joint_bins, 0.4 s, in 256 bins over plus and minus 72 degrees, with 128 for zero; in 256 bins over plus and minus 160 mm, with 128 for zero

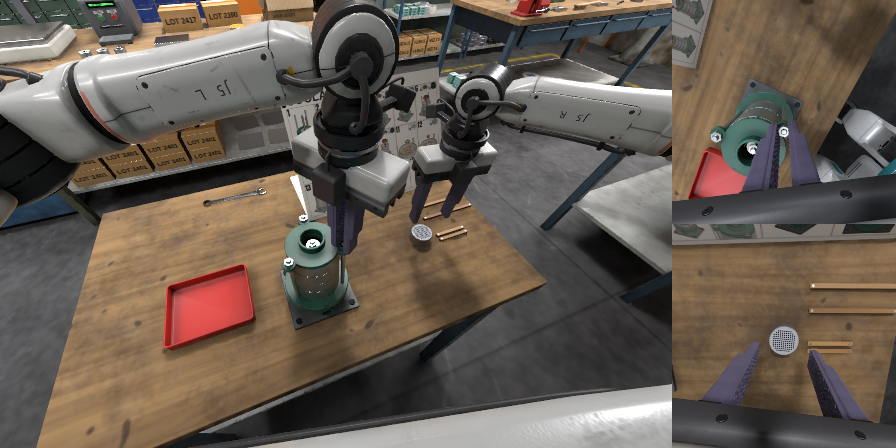R joints 92 49 -97 94 -89 85 -140, 495 -262 94, 1 0 -100, 9 -100 0, 64. L joints 93 4 -80 94 -86 100 -134, 377 -50 189, 0 0 -100, -70 -72 0, 12. Torso joints 350. Base. Head -7 50. Camera 146 -9 514, 63 -8 -77, -12 -99 0

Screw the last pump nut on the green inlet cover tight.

128 128 128 128 128 128 128 128 128 128 128 129 127 128 106 55 128 128 128 128 128 128
